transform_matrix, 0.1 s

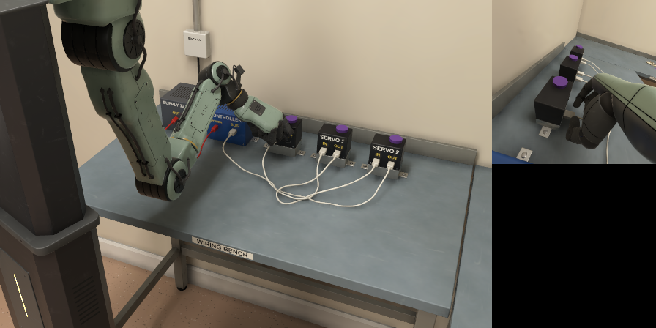R 635 65 60, 35 6 -93, 23 -97 2, 11, tips 18 35 128, 24 77 131, 8 53 78, -14 51 69. Base. Camera -447 -807 861, 63 56 -54, 67 -74 0
matrix: 0.908 0.227 0.351 0.635 0.218 -0.974 0.065 0.065 0.357 0.018 -0.934 0.060; gripper: 0.011; thumb: 0.018 0.035 0.128; index: 0.024 0.077 0.131; middle: 0.008 0.053 0.078; ring: -0.014 0.051 0.069
base: 0.000 0.000 0.000

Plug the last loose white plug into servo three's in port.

matrix: 0.909 0.227 0.349 0.611 0.219 -0.974 0.064 0.057 0.355 0.018 -0.935 0.086; gripper: 0.015; thumb: 0.022 0.033 0.129; index: 0.023 0.080 0.131; middle: 0.008 0.053 0.085; ring: -0.014 0.050 0.076
